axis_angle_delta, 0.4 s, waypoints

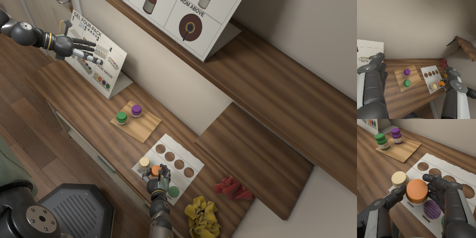R 478 -229 102, 55 60 -59, 75 -67 1, 41, tips 0 -29 144, 23 22 145, 0 30 147, -23 32 146. L 530 235 410, 75 -47 -46, -28 -86 42, 126, tips 0 76 145, 23 -74 147, 0 -74 147, -23 -74 147. Base. Camera 214 -388 1105, 46 24 -86, 69 -70 17

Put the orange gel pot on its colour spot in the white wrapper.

right position: 0.1 0.4 -1.3; gripper: 2.7; thumb: 0.0 1.2 -0.3; index: 0.0 0.0 0.0; middle: 0.0 -0.9 -0.2; ring: 0.0 -1.1 -0.2
left position: 0.0 0.0 0.0; rotation: -0.33 -0.14 -0.93 0.3
base: 0.0 0.0 0.0
